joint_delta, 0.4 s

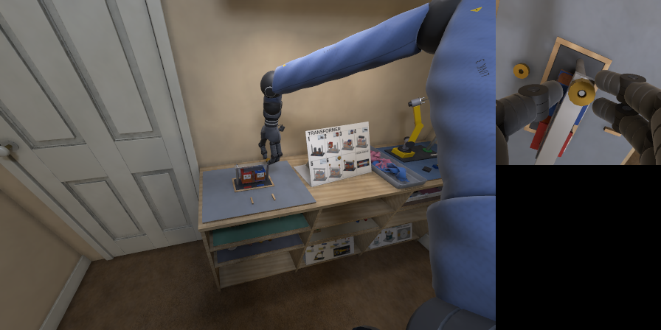R joints 127 33 -135 100 -63 26 -49, 804 -272 162, 0 0 -100, -94 -34 1, 30, tips 0 -27 176, 15 25 178, -15 26 178. Torso joints 598. Camera 142 -24 629, 79 -17 -59, -21 -98 0

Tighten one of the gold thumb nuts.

R531471441509560522057499t500500500i500500500m500500501
